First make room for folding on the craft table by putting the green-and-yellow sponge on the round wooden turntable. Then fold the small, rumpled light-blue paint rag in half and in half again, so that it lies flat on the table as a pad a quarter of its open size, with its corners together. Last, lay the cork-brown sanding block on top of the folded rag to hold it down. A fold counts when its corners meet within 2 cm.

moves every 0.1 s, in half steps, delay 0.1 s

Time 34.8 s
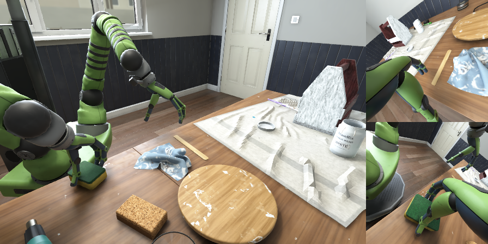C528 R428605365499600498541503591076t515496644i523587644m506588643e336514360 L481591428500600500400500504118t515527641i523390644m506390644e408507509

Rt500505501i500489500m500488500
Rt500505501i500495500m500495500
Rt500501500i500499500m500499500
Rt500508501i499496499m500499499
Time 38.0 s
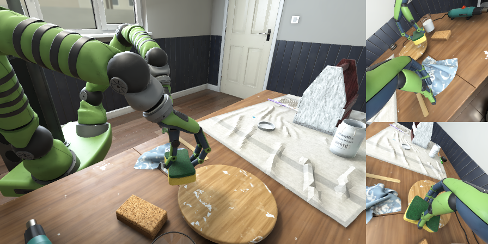C528 R502582348496600500599504516047t514510646i523572644m507572644e386509363 L483592412497600507458493590030t515484647i523440643m506439643e432520516

R592534479498536496500 Lt499497499
R575544485498522498500 Lt500493500i500504499m500502499
R557554487 Lt500499500i500500501m500499500
R545554491 Lt500501500i500499501m500499500
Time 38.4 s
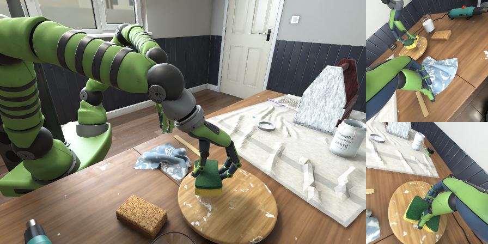C528 R518588345496600500600504496047t514510646i523572644m507572644e402513365 L483592412497600507458493590023t515478647i523441643m506440643e431520516

R531548492
R522538496i500498500
R510522499t500497500i500503500m500503500
Rt501490499i500510500m500510500
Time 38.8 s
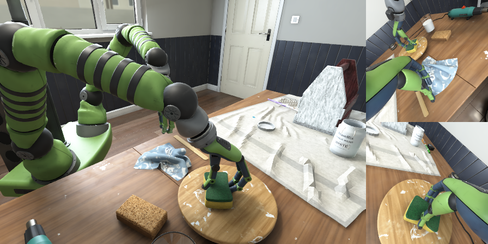C528 R524596343497600500600503496048t514509646i523572644m507572644e410516365 L483592412497600507458493590027t515480647i523439644m506438643e431520516

Rt501487498i500514500m500514500
R498500500t501490498i500512499m499512499
Rt500492499i500506500m500506500
Rt500495499
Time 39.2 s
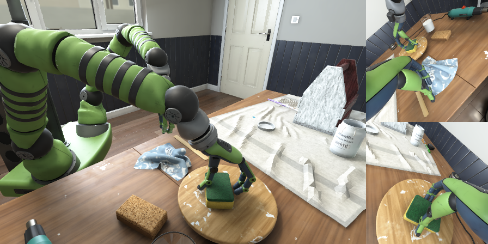C528 R524597343497600500600503496077t515495644i523587644m506587644e411517365 L483592412497600507458493590027t515480647i523439644m506438643e431520516

hold
hold
Rt500501500
Rt500502500
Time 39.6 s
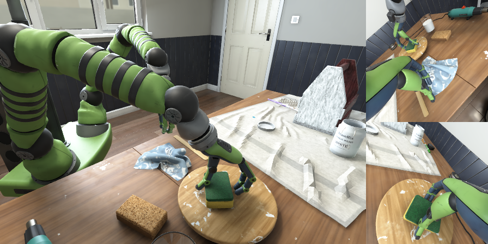C528 R524597343497600500600503496082t515491643i523588644m507588644e411517365 L483592412497600507458493590027t515480647i523439644m506438643e431520516

hold
Rt500502501
Rt500501500
hold
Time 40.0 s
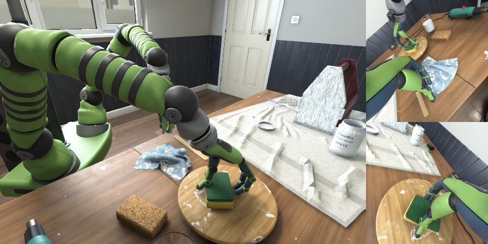C528 R524597343497600500600503496079t515493644i523588644m507588644e411517365 L483592412497600507458493590027t515480647i523439644m506438643e431520516

Rt499501500
Rt499501500
hold
hold
